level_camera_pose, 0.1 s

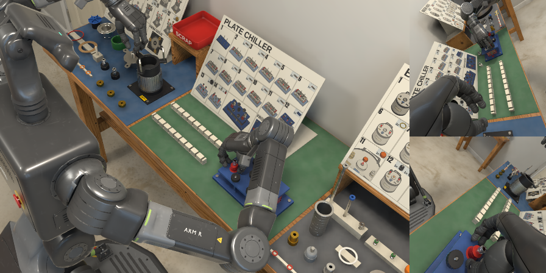R 83 1027 806, -1 100 -1, -78 0 63, 30, tips 15 24 124, 24 70 125, 6 70 125, -10 40 66, -21 39 59. L -217 839 1112, 0 100 0, -87 0 49, 14, tips 15 -32 124, 24 -61 126, 6 -61 125, -10 -40 66, -21 -39 59. Base. Camera 1103, 0 75 67, 100 0 0
R521757451499600499422500563030t500500500i500500500m500500500r500500500l500500500 L446710528500600500413500549014t500500500i500500500m500500500r500500500l500500500 B500500500

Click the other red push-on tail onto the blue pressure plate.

R521756452499600499422500563031t499499501m500501500 Lm500501500
